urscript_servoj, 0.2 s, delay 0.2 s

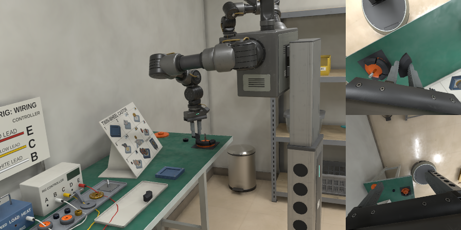R joints 154 53 -140 111 -84 33 -145, 424 -448 445, 0 0 -100, -99 -16 0, 110. L joints 87 8 -112 111 -70 -11 -21, 404 72 109, 0 1 -100, 54 84 0, 24. Torso joints 827. Base. Camera -437 1592 631, 52 -82 -23, -85 -52 -8
servoj([2.6793, 0.9185, -2.4446, 1.9369, -1.4647, 0.5813, -2.5382]) # right
rq_move(0) # right
servoj([1.5120, 0.1403, -1.9596, 1.9364, -1.2217, -0.1904, -0.3696]) # left
rq_move(199) # left
set_torso([0.827])
set_base([0.000, 0.000, 0.0000])

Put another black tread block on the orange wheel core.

servoj([2.6824, 0.9182, -2.4452, 1.9344, -1.4680, 0.5846, -2.5422]) # right
servoj([1.4926, -0.1294, -1.9116, 1.6763, -1.2506, -0.1097, -0.2562]) # left
rq_move(255) # left
set_torso([0.825])
